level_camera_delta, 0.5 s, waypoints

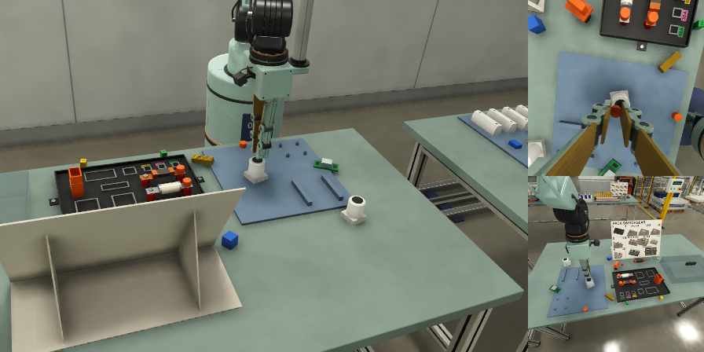R 60 706 1178, 2 100 1, -39 0 92, 19. Base. Camera 1617, 5 56 83, 100 -10 0

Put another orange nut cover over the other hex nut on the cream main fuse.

R327516423499500502481 B500500500
